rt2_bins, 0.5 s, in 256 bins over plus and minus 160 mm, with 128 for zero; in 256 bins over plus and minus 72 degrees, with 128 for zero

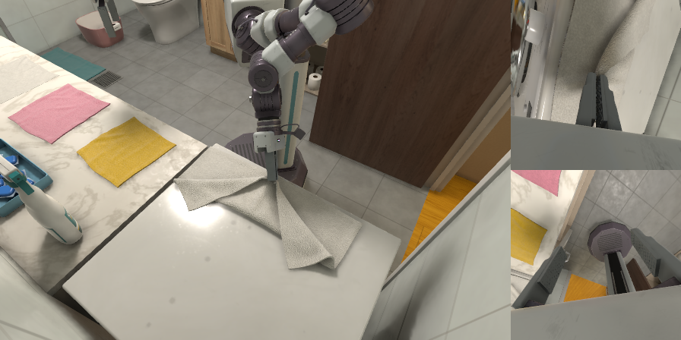R 518 47 1077, 0 0 -100, 0 -100 0, 104. L 103 637 884, 4 67 -74, 56 60 58, 4. Camera 245 1117 1540, -12 -62 -77, -98 18 0

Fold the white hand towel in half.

0 128 128 128 128 128 128 0 116 114 114 119 127 124 242
